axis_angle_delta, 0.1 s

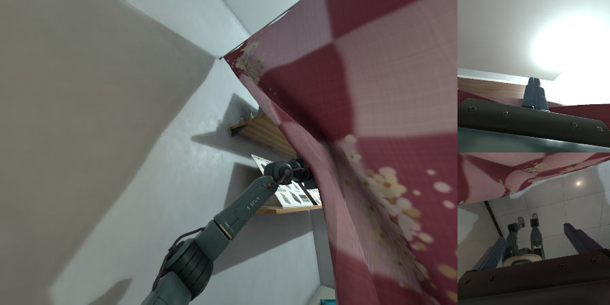R 373 -184 1259, 0 0 -100, 0 -100 0, 110. L 654 126 1584, 82 -55 15, -12 9 99, 0. Base. Head 43 -17. Camera 87 54 1482, 70 65 30, 68 -73 0

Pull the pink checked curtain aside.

right position: 0.0 -0.1 0.0; rotation: 0.98 0.15 0.14 0.1
left position: -0.2 -4.8 0.2; rotation: 0.22 -0.23 -0.95 1.6
